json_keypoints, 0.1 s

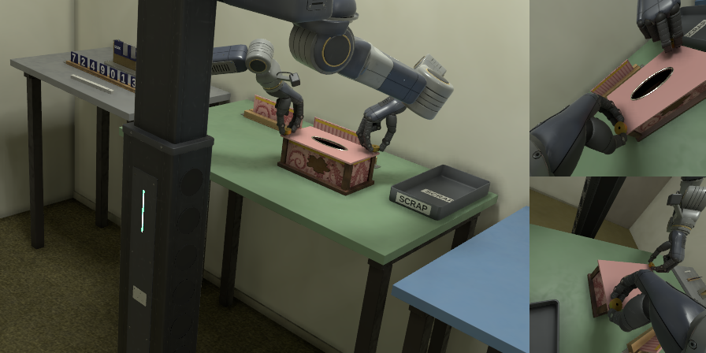R 507 -109 111, 0 -1 -100, -76 65 0, 17, tips 16 30 124, 24 61 125, 6 64 125, -10 42 56, -22 42 51. L 402 109 113, 0 -1 -100, -100 5 -1, 19, tips 14 -30 125, 23 -63 125, 6 -64 125, -10 -42 56, -22 -42 51. Base. Camera -1058 -1076 764, 70 60 -39, 68 -73 10
{"right": {"points": [507.5, -107.9, 230.8, 521.3, -121.1, 110.8, 492.9, -97.0, 110.7], "thumb": [15.7, 30.3, 123.7], "index": [24.1, 61.0, 124.7], "middle": [5.6, 64.1, 124.7], "ring": [-10.4, 42.0, 56.2], "little": [-21.8, 41.5, 51.3]}, "left": {"points": [401.3, 110.7, 232.9, 382.6, 110.3, 112.8, 421.2, 108.5, 113.0], "thumb": [14.2, -29.7, 124.5], "index": [23.2, -63.1, 124.6], "middle": [5.8, -63.7, 125.4], "ring": [-10.4, -42.0, 56.2], "little": [-21.9, -41.5, 50.6]}, "base": [0.0, 0.0, 0.000]}

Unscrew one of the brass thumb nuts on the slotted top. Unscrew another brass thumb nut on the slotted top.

{"right": {"points": [506.7, -107.0, 231.0, 515.6, -114.7, 111.1, 498.2, -100.3, 111.0], "thumb": [14.9, 43.2, 119.6], "index": [23.1, 55.5, 123.0], "middle": [5.6, 57.8, 122.5], "ring": [-10.6, 42.2, 55.8], "little": [-21.2, 40.7, 52.1]}, "left": {"points": [401.3, 110.9, 232.3, 389.8, 111.4, 112.3, 413.7, 110.3, 112.4], "thumb": [16.7, -45.7, 120.1], "index": [23.1, -58.1, 122.9], "middle": [5.7, -55.0, 122.1], "ring": [-10.6, -42.2, 56.1], "little": [-21.1, -40.6, 51.0]}, "base": [-0.2, 0.2, 0.000]}
